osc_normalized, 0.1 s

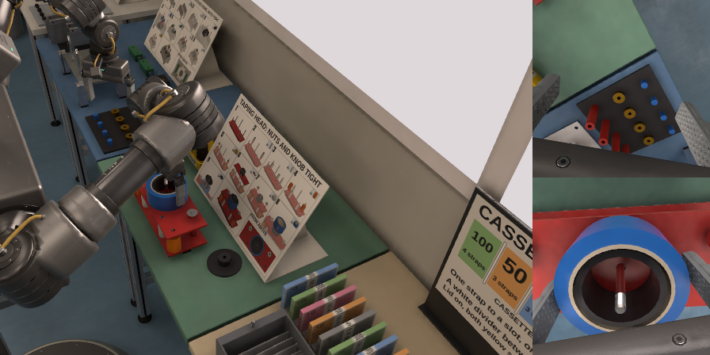R 429 72 116, 0 -1 -100, 17 -98 1, 110. L 384 352 232, 0 0 -100, -72 69 0, 110. Camera 105 -903 1064, 40 63 -66, 87 -49 6

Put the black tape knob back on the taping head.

[0.004, -0.012, 0.084, 0.000, 0.001, 0.021, -1.00, 0.000, 0.000, 0.000, 0.000, 0.000, 0.000, -1.00]
